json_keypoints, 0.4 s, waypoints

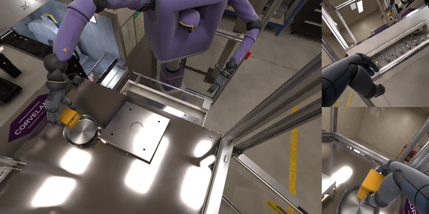R 519 -729 1432, 31 10 -95, 68 -72 14, 54, tips 17 6 106, 26 76 106, 7 76 106. L 439 78 1127, 9 -46 -88, -63 66 -41, 36, tips 17 -15 106, 26 -66 107, 7 -66 107. Camera 889 -497 2013, -43 20 -88, 36 93 4
{"right": {"points": [481.7, -741.4, 1545.8, 493.6, -702.4, 1427.1, 544.1, -755.4, 1437.7], "thumb": [17.0, 6.3, 105.8], "index": [26.3, 75.8, 106.4], "middle": [7.2, 75.9, 106.4]}, "left": {"points": [428.5, 133.4, 1233.0, 421.4, 96.8, 1115.6, 456.3, 59.8, 1138.2], "thumb": [16.6, -14.9, 105.5], "index": [26.3, -66.1, 106.6], "middle": [7.2, -66.1, 106.6]}}

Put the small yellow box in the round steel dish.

{"right": {"points": [481.9, -741.8, 1520.8, 498.1, -707.5, 1403.1, 539.5, -750.2, 1411.7], "thumb": [21.2, 43.3, 96.9], "index": [26.3, 50.3, 100.5], "middle": [7.2, 61.3, 104.5]}, "left": {"points": [428.5, 133.4, 1203.0, 421.4, 96.8, 1085.5, 456.4, 59.8, 1108.2], "thumb": [16.7, -14.7, 105.6], "index": [26.3, -65.5, 106.4], "middle": [7.2, -66.1, 106.5]}}
